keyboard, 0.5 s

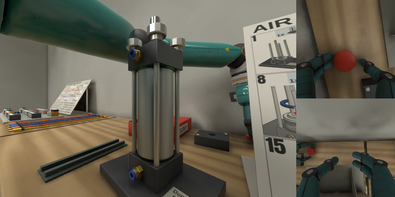R 500 -136 148, 19 94 28, 83 -1 -56, 33, tips 0 -26 145, 12 24 146, -12 24 146. L 306 103 315, 15 98 -11, -76 5 -64, 66, tips 0 42 145, 12 -40 146, -12 -41 146. Base. Head 34 0. Camera 129, 0 0 100, 100 0 0

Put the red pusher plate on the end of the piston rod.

L> d2 w2 x11 thumb 0 -5 0 index 0 5 0 middle 0 5 0
